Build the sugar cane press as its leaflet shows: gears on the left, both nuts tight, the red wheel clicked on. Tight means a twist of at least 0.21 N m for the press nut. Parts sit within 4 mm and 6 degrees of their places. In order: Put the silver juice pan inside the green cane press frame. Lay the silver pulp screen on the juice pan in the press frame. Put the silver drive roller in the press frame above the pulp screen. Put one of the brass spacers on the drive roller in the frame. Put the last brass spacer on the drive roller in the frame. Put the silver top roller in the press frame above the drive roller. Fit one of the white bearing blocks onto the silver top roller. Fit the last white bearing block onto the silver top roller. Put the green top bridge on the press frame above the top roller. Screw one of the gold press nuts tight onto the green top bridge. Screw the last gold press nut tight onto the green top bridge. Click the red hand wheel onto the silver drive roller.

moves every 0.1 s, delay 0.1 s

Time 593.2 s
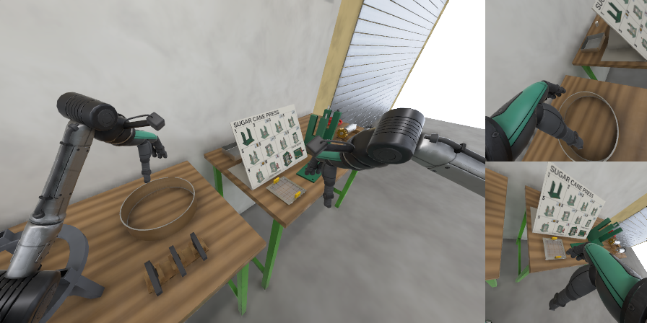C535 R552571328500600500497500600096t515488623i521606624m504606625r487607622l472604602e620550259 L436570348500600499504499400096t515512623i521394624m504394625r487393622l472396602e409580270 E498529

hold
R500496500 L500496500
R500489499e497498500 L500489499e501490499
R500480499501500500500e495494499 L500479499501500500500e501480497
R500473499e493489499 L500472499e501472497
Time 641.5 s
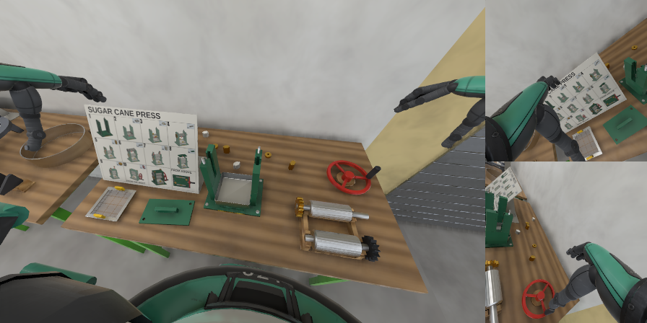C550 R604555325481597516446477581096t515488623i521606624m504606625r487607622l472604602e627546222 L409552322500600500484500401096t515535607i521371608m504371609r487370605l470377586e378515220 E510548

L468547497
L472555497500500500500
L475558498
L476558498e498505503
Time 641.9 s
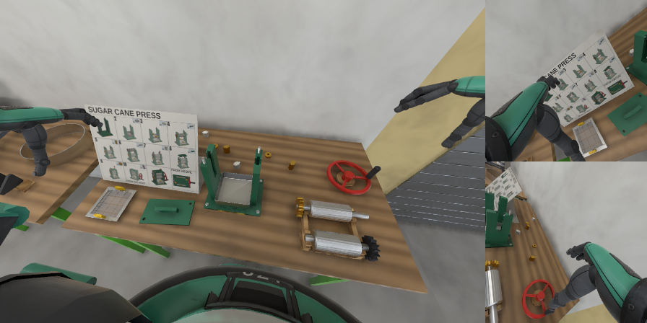C550 R604554325481597516446476581096t515488623i521606624m504606625r487607622l472604602e627546222 L397571321500600500484500401096t515535607i521371608m504371609r487370605l470377586e380515215 E510548

L476559497e496507507
L476559497e494508510
L476559498500499500500e493508514
L476558498
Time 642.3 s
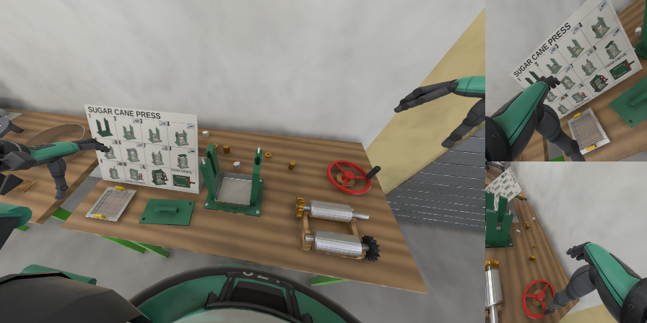C550 R604555325481597516446476581096t515488623i521606624m504606625r487607622l472604602e627546222 L387595320500600500484500401096t515535607i521371608m504371609r487370605l470377586e378518217 E510548

L476558498
L481549499
L488540499
L495524499
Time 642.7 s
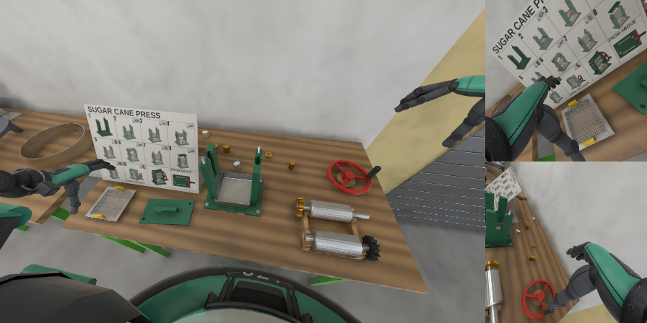C550 R604554325481597516446477581096t515488623i521606624m504606625r487607622l472604602e627546222 L378617320500600499484499401096t515535607i521371608m504371609r487370605l470377586e375522225 E510548

L498510499
hold
hold
hold
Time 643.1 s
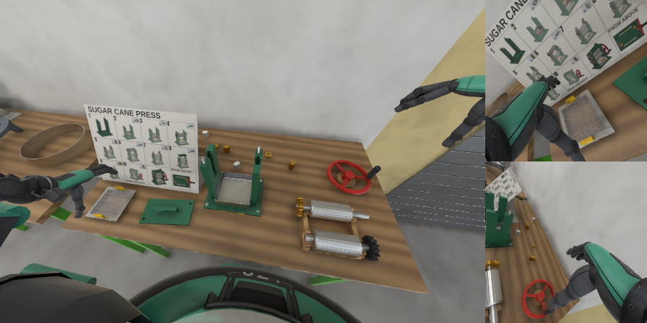C550 R604554325481597516446477581096t515488623i521606624m504606625r487607622l472604602e627546222 L377621319500600500484500401096t515535607i521371608m504371609r487370605l470377586e375524228 E510548

L499509499t500499501r500502502l500500501
L499520498t500498502i500502501m500501500
L499527498t500499502i500502502m500502502
L499526499t500498502m500501501
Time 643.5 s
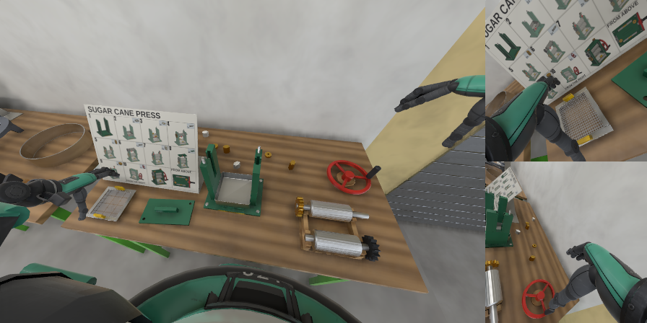C550 R604554325481597516446477581096t515488623i521606624m504606625r487607622l472604602e627546222 L377626319500600500484500401096t515534608i521372608m504371609r487371607l470377586e374525230 E510548

L499521500t500493505i500504503m500503502
L500514500t500499500i501500500m500500501
L500507500t500501499i500499499
L500502500i500498499m500499500
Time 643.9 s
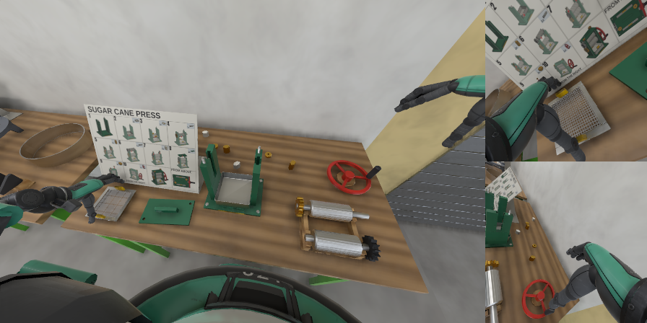C550 R604554325481597516446477581096t515488623i521606624m504606625r487607622l472604602e627546222 L377634319500600500484500401096t515531611i521375611m504373611r487372607l470377586e373528234 E510548

hold
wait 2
Lt500496504i500506505m500506504r500506504l501502503
hold
Li500506505m500506504r500505504
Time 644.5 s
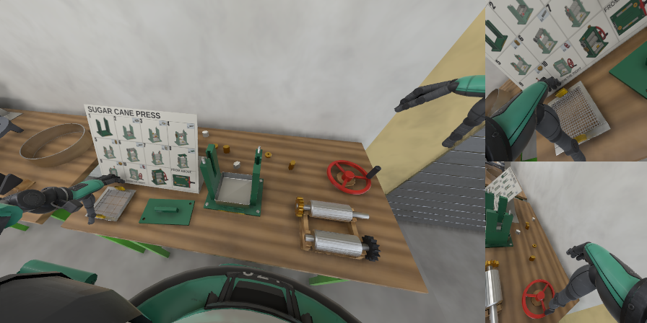C550 R604554325481597516446477581096t515488623i521606624m504606625r487607622l472604602e627546222 L377634319500600500484500401096t515532611i521375612m504375613r487374609l470378587e373528235 E510548

Lt500497502i500507505m500505504r500504503l501504504
Li500507504r500504503l501504504
Lt500498501i500507504m500504503r500504503l501504504
Lt500498501i500506503m500505503r500504503l500504503
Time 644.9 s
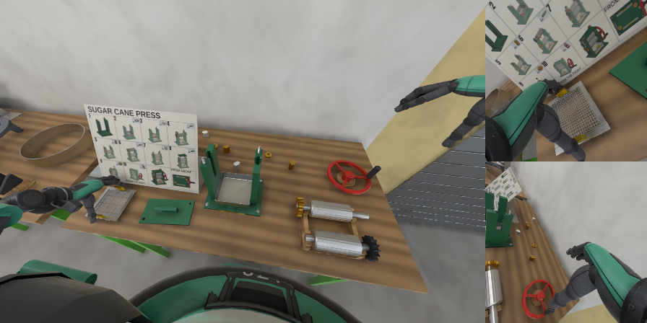C550 R604554325481597516446477581096t515488623i521606624m504606625r487607622l472604602e627546222 L377634319500600500484500401096t515528614i521384618m504381618r487380613l472382592e373528235 E510548

Lt500498502i500499500m500505504r500504503l500504504
Lt500496503i500498499m500505503r500504503l500504504
Lt500495503m500505503r500504503l500504504
Lt500495503m500505503r500504503l500505504
